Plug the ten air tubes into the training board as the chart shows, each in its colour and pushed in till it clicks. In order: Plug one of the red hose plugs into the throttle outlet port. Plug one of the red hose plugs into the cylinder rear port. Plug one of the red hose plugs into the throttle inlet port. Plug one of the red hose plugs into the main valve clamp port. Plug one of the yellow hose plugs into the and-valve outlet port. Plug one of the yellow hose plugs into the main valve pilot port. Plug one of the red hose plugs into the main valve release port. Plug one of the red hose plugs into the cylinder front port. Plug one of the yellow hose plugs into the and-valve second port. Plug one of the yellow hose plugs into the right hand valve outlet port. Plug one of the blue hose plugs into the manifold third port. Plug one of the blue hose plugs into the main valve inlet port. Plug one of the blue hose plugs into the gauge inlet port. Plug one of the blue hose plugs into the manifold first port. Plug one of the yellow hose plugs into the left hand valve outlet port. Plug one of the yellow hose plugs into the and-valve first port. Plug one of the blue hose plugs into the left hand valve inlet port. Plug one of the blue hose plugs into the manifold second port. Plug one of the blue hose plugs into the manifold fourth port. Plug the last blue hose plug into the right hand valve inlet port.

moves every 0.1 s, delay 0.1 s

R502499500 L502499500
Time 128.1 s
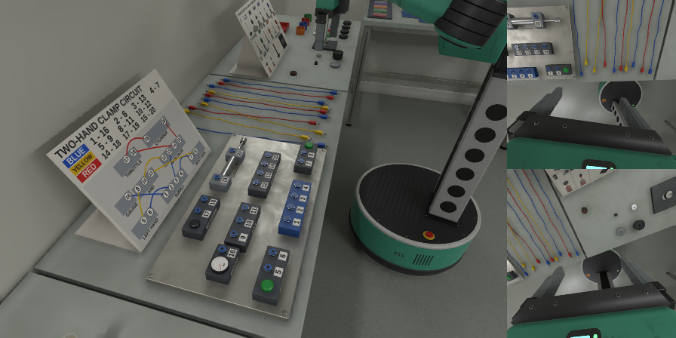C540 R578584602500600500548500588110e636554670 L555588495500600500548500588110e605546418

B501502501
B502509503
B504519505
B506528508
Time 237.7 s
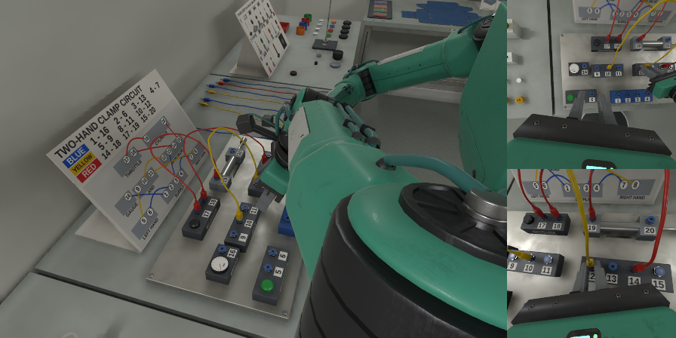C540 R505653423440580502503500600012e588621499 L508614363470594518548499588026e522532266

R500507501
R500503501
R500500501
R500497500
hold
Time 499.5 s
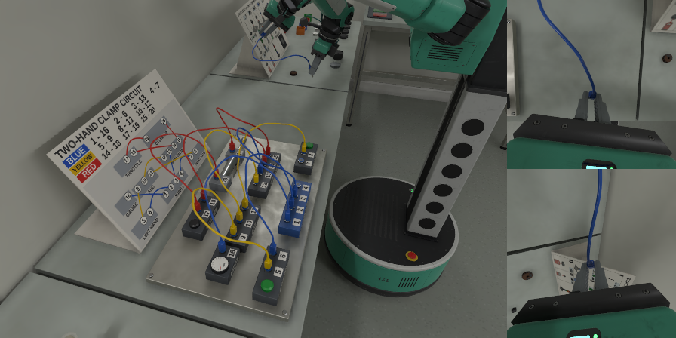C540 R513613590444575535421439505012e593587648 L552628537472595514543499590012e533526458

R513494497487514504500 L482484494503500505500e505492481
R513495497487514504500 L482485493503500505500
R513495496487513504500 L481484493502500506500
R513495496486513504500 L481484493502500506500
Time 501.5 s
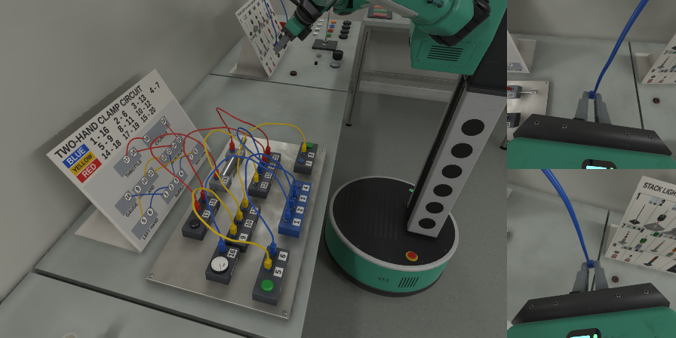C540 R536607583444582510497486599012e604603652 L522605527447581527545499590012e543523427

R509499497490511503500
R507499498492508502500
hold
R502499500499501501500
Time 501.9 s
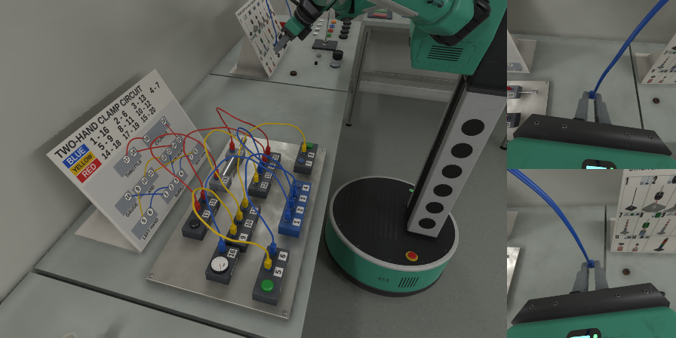C540 R539607582442581506511500599012e606607651 L522605527447581527545499590012e543523427

R501499500
hold
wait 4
L502499501
hold
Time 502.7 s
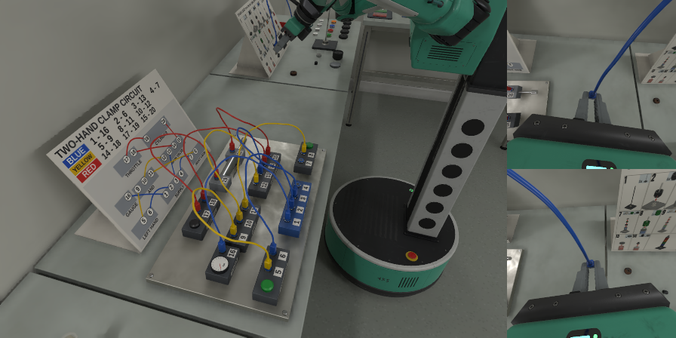C540 R539607582441581507511500599012e606607651 L522605527447581527545499590012e543523427

hold
hold
B499502500
B497507500
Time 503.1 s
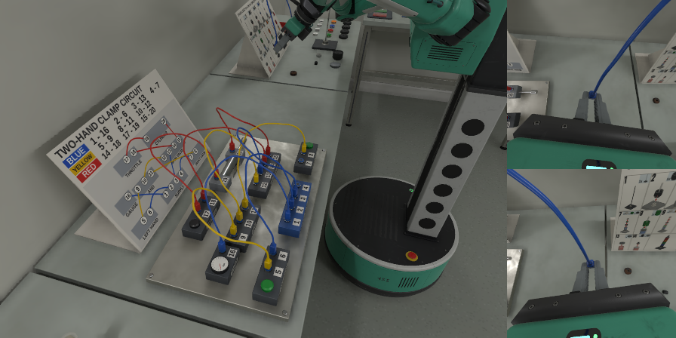C540 R539607582441581507511500599012e606607651 L522605527447581527545500590012e543523427

B495514500
L501498497500500500500 B492521500
B488529500
B485537499
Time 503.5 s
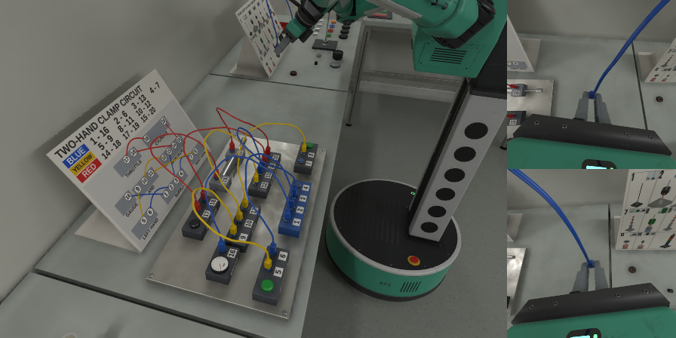C540 R539607573441581506511500599012e607607642 L522604518447581526544500590012e544523418

B483543499
B481549500
L500500499 B478554500
B477559499
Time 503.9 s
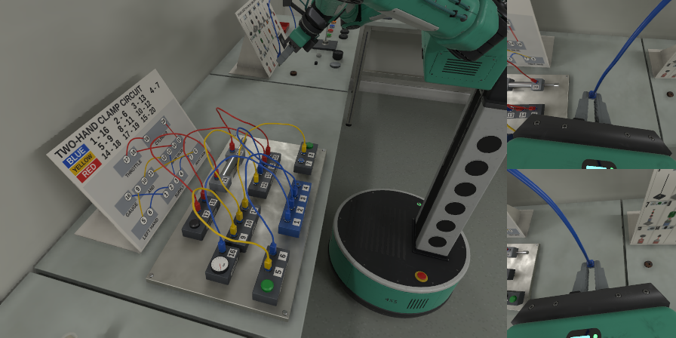C540 R541607552441581507511500599012e608607621 L523604497447581526545500590012e544523397

B475562499
B474565500
B473568500
B473570499
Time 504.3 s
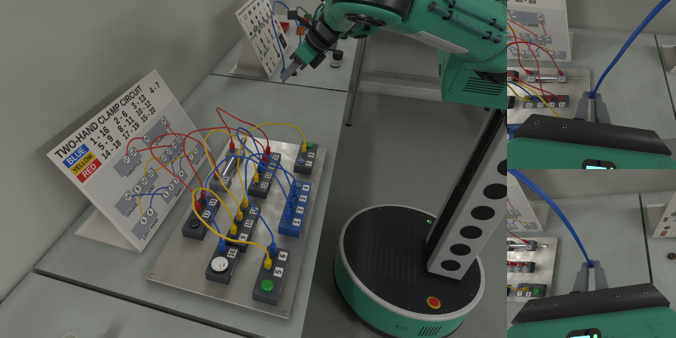C540 R542607523441581507512500599012e609607592 L525604468447581527545500589012e546523369

B472569499
B472568500
B473567500
B475565499
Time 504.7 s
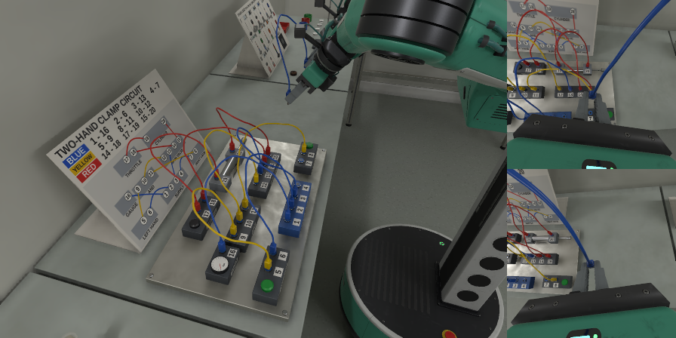C540 R544607492441581507512500599012e611607561 L526604437447581527545500589012e547523338

B476562499
B477558500
B478554500
B481548500
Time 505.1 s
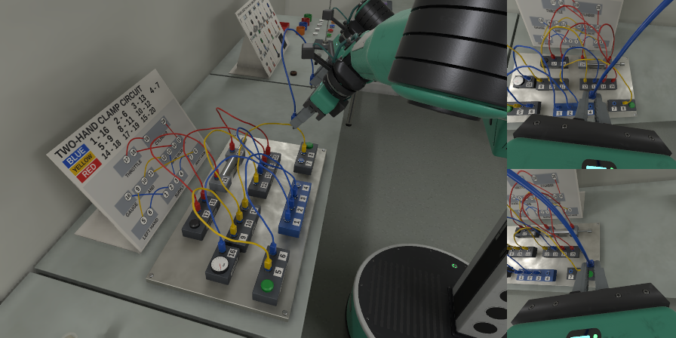C540 R544607466442581507512500599012e612607535 L527605411448581527545499589012e548523312

B483542499
B486535500
B489528500
B492521500
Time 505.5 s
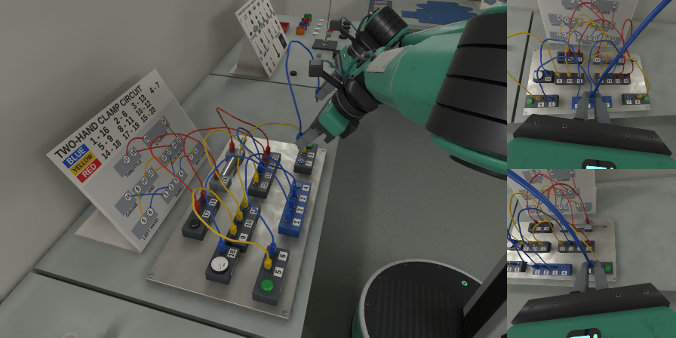C540 R545607449441581507512500599012e613607519 L527605395448581527545499589012e548523296

B495513499
hold
hold
hold
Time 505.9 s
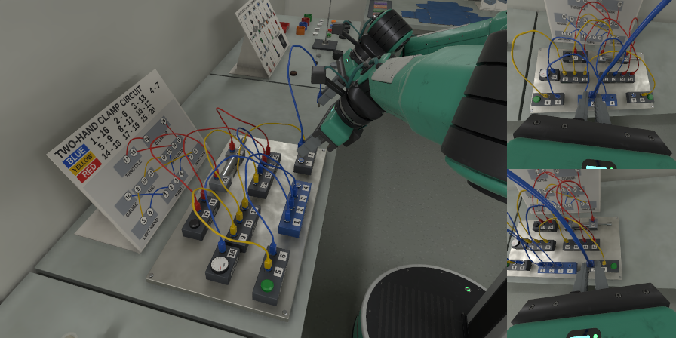C540 R545607446441581507512500599012e613607515 L527605392448581527545500589012e548523292

hold
hold
hold
hold
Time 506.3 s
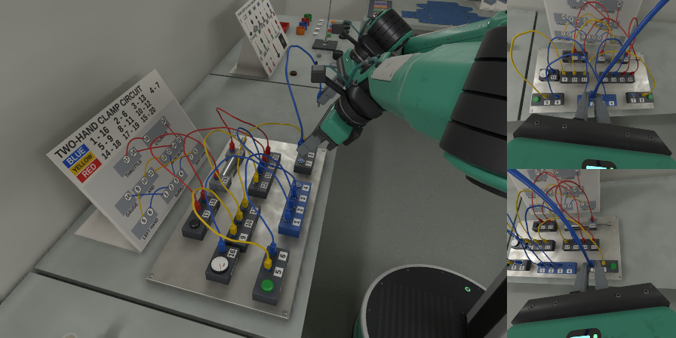C540 R545607446441581507512500599012e613607515 L527605392448581527545500589012e548523292

hold
hold
hold
R501501500
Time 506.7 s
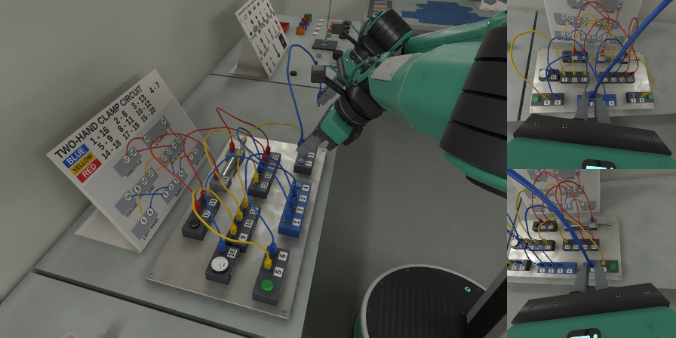C540 R545607446441581507512500599012e613607515 L527605392448581527545500589012e548523292

R500509499500501500500 L502503500
R498520497500503500500 L503508500500501500500
R495534496500505500500 L504514499500502500500
R493544496500505500500 L504517499500502500500
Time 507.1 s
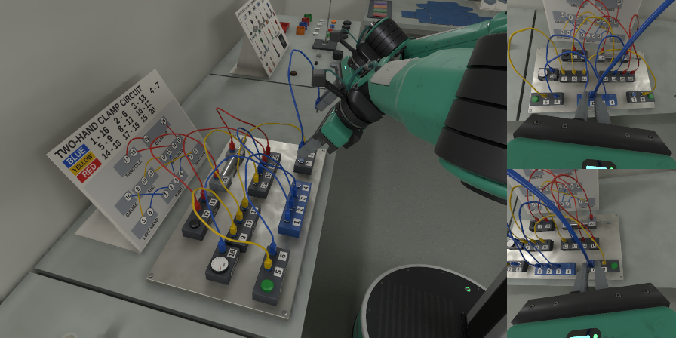C540 R544615446442581509516500599012e615611514 L528608392448581528546500589012e547525292

R491549498500505501500 L504520499500502500500e492520500
R490549500500505501500 L504520499500503500500e492526497
R489549502500505500500 L505520498e493524497
R489547502500504500500 L505519498500502500500
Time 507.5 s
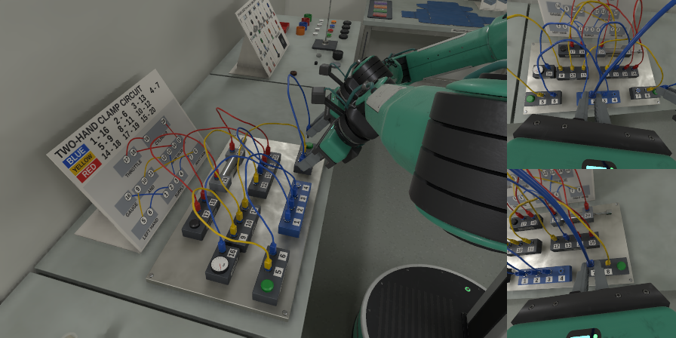C540 R539636445443581514523500597012e620620511 L529616391449581529549500587012e544534291

R494537502 L504516499500502500500
R499526502e507507500 L503511500
R502513501
R501504501 L502501501
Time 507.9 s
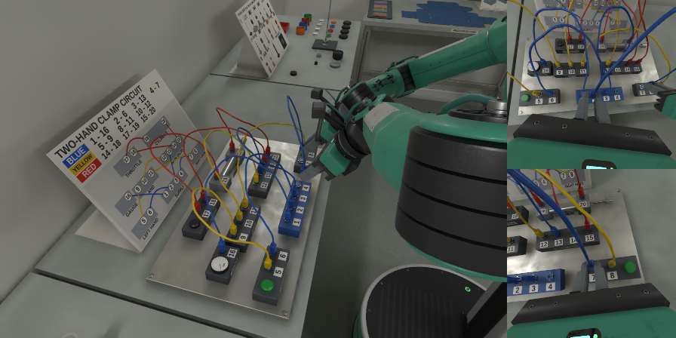C540 R537648446443581515525500597012e623624510 L530622391450581530551500586012e543538292

hold
hold
R501499500
hold
L501499499
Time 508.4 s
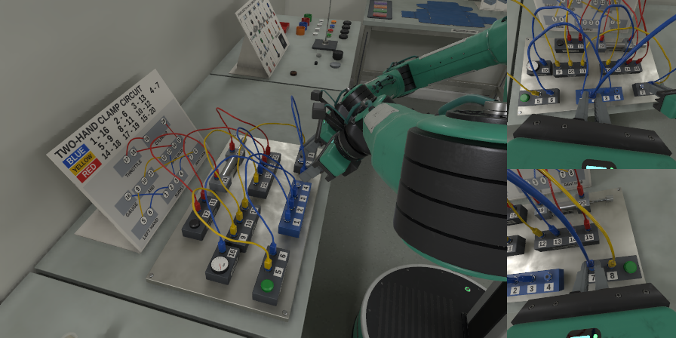C540 R537648446443581515525500597012e623624510 L530622391450581530551500586012e543538292

hold
hold
hold
R501500499
R501501499
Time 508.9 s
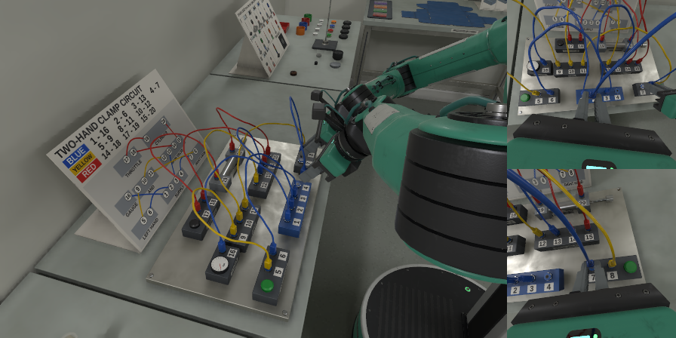C540 R537648446443581515525500597012e623624510 L530622391450581530551499586012e543538291

R502502500
R502502500
R501502500
R501503500
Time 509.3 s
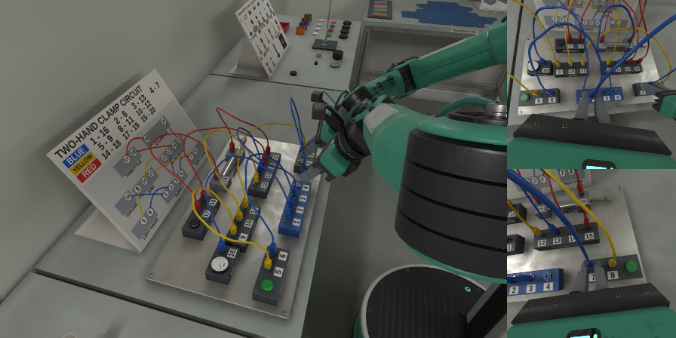C540 R538649446443581515525500597012e624624510 L530622391450581530551500586012e543538292

R501504500
R501505500
R501504500
R501505501
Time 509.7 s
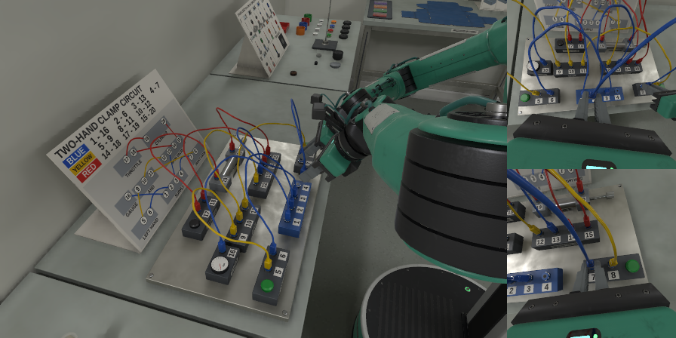C540 R538651445443581515525500597012e624625510 L530622391450581530551500586012e543538292

R501506501 L501499500
R501507501
R501507501
R501509501
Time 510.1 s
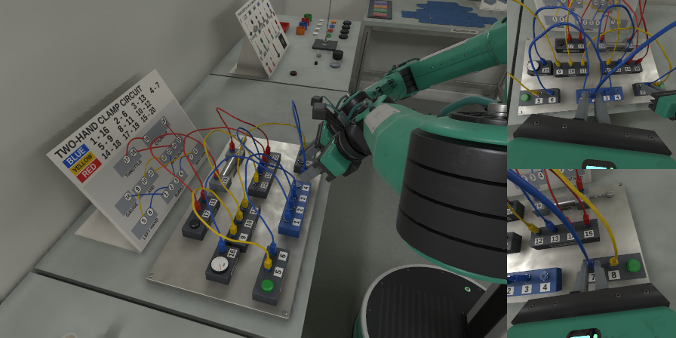C540 R538652445442580515525500597012e625625510 L530622391450581530551500586012e543538291

R501510501
R501510501
R501509501
hold
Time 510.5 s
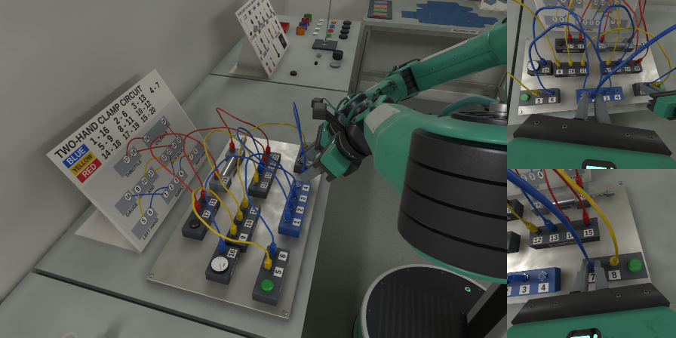C540 R538654445441580515525500597012e626626510 L530622391450581530551500586012e543538292

hold
R500507501
R500504501
R500502501
R500500501
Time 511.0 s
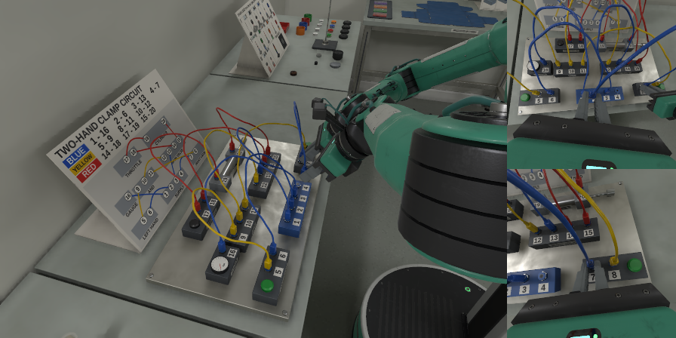C540 R538654445442580515525500597012e626626509 L530622391450581530551500586012e543538292

R500499501
hold
hold
R500498501
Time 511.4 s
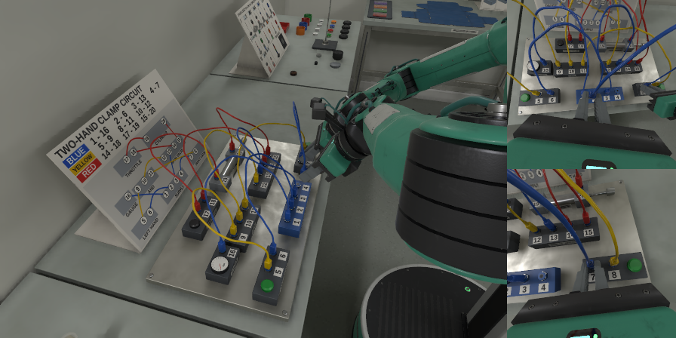C540 R538654445443581515525500597012e625626509 L530622391450581530551500586012e543538291

R500497501
hold
hold
R500497501500501501515
R500498501500501501510
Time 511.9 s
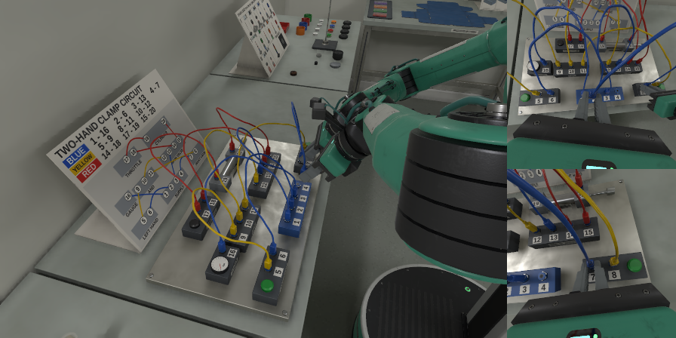C540 R537653446443581515525500597024e625626509 L530622391450581530551500586012e543538291

R501500500
R503499499
R509494498
R517488496500499500500e501496505 L502499502
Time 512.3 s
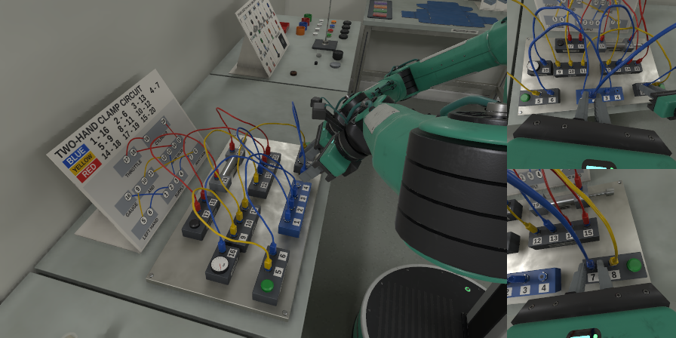C540 R539653445443581515526500597022e626626509 L530622391450581530551500586012e543538291

R523478497500498500500 L504499509
R525468499500496500500 L506500518500499501500
R523464507500495500500 L509503529500497501500e485500542
R519464515500494500500 L511508537499496500500e482502554
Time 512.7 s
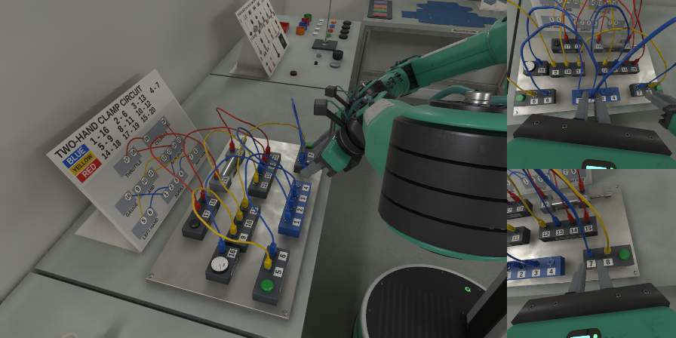C540 R547643445442581513522500598022e626624512 L532622395449581530550500587012e541538296

R516467523500494500500 L512513541500495500500e483508558
R515469528501494500500 L511519538500495500500
R515470530501494500500 L505525533500495501500
R515469531500495500500 L498529528500495501500
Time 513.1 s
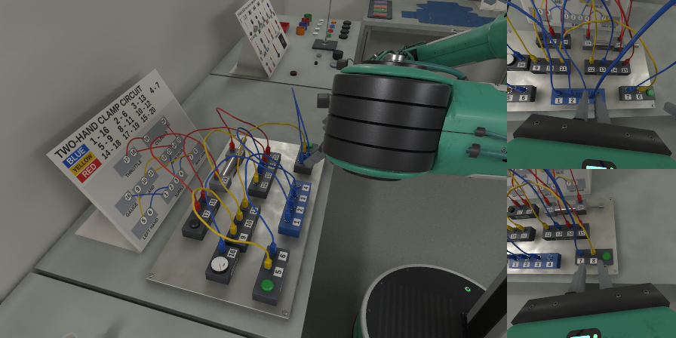C540 R554628456441580508512499599022e634613526 L535630413447581524542501591012e533543323

R514471532500495500500 L493535521501495500500e495527532
R512474533500496500500 L491537514501496500500e497527523
R510478527500497500500 L494532506e498524513
R507483520500498500500 L498523501e499518507
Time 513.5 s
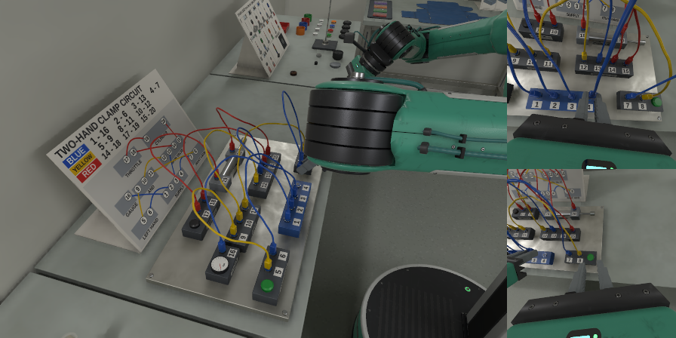C540 R559617469441580504506500600022e645604536 L532645420445581522537500593012e532554334

R504490510 L500512498
hold
L501499499
hold
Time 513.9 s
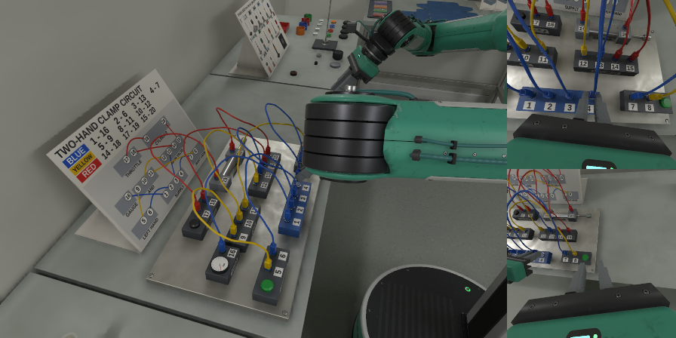C540 R560615472441580503505500600022e648601538 L532648420445581522537500593012e532556334

hold
hold
R500499498 L500499498
hold
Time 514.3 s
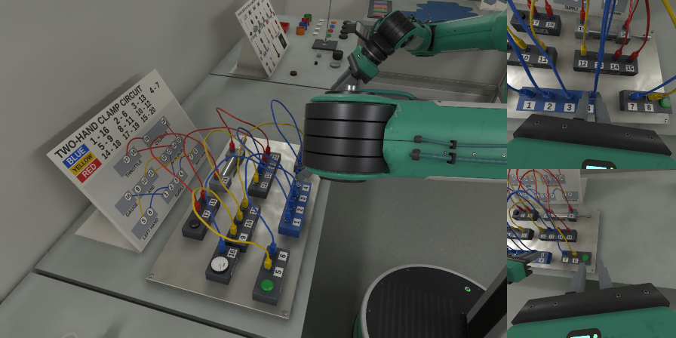C540 R560615472441580503505500600022e648601538 L532648420445581522537500593012e532556334

hold
hold
hold
L501501498
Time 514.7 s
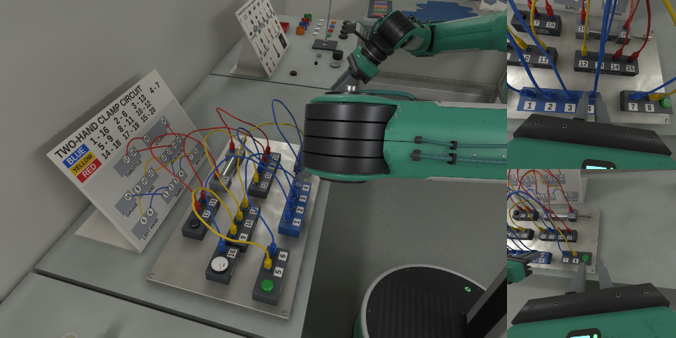C540 R560615472441580503505500600022e648601538 L532648420445581522537500593012e532556334

L501502498
L501503498
L501503498
L501504498
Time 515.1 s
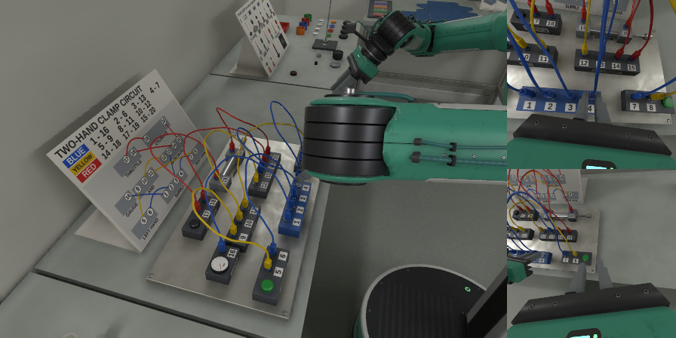C540 R560615472441580503505500600022e648601538 L532650419445581522537500593012e532557334

L501504499
L501504499
L501504499
L500506499
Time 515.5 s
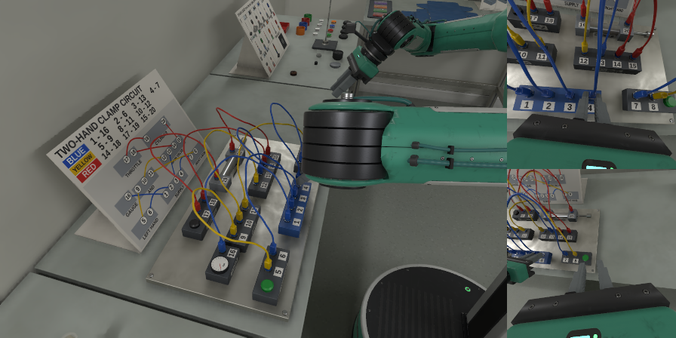C540 R560615472441580503505500600022e648601538 L532651420445580522538500593012e531559334

L500507499
L500507499
L500507499
L500508499
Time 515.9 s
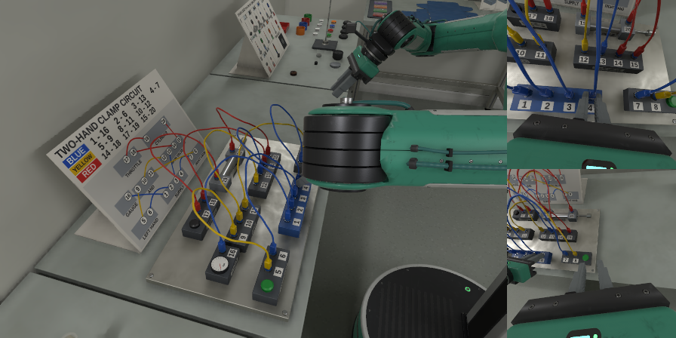C540 R560615472441580503505500600022e648601538 L532653420444580522537500593012e531561334

R500500499 L500510499
L500509499
L500510499e500504503
L500511499
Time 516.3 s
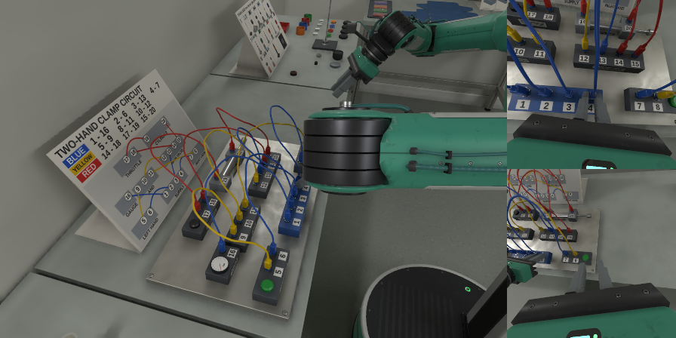C540 R560615472441580503505500600022e648602538 L532654420444580523537500593012e531562335

hold
hold
L500507499499500498500
L500503499
L500500499
